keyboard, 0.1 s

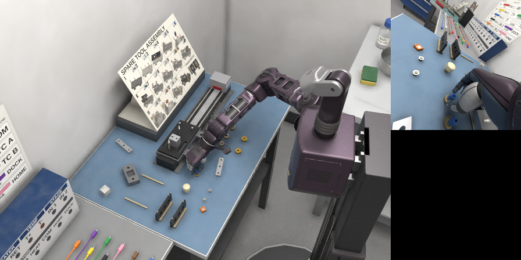R -20 1513 1110, -4 100 -3, -85 -5 -53, 10, tips 12 23 105, 13 55 105, 5 37 62, -8 34 55, -18 33 50. Base. Camera 2391, -1 75 66, 100 2 0

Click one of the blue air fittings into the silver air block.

> x1 thumb 0 3 0 index 0 -3 0
